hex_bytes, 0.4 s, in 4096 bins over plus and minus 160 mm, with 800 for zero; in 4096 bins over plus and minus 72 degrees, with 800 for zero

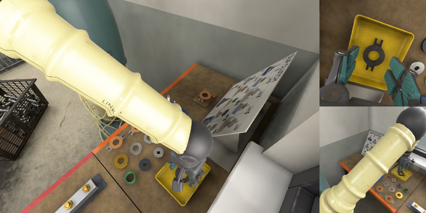R 46 520 132, 0 100 0, -74 0 67, 64. Base. Camera 588, -6 79 61, 100 7 0

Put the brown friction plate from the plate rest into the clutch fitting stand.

70999F5E58057FE7FF66D800800800
